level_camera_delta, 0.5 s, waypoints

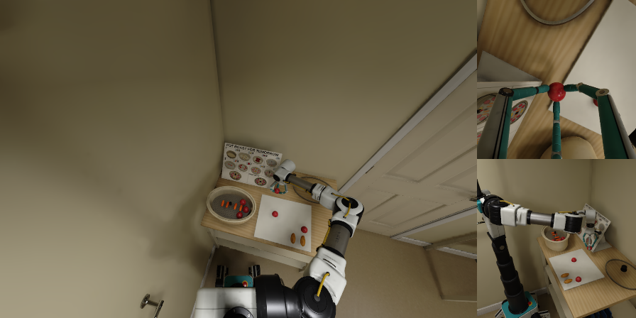R 270 1107 568, -2 100 1, -28 1 -96, 34, tips 0 -24 199, 20 12 199, -20 12 199. Base. Camera 1195, 0 79 61, 100 0 0

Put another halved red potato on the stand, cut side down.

R308411460502534514485t500510498i487493496m513493496 B500500500
